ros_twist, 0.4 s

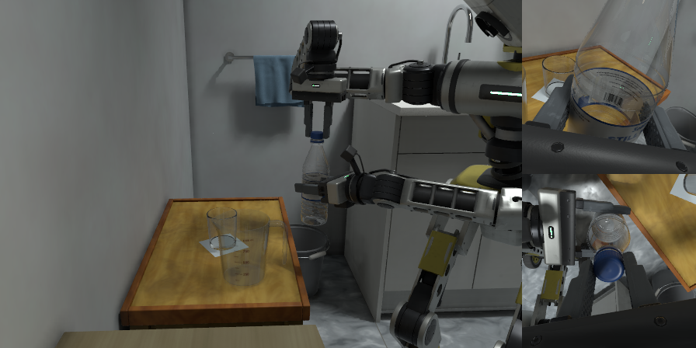R 351 -320 327, -1 0 -100, 30 -95 0, 30. L 351 -337 197, -4 -98 -17, -100 4 0, 61. Camera 1140 230 539, -70 -64 -31, -68 74 0

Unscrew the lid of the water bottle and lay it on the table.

right_twist: {linear: {x: 0.000, y: 0.000, z: 0.000}, angular: {x: 0.00, y: 0.00, z: 1.03}}
right_gripper: {position: 0.020}
left_twist: {linear: {x: 0.000, y: 0.000, z: 0.000}, angular: {x: 0.00, y: 0.00, z: 0.00}}
left_gripper: {position: 0.055}
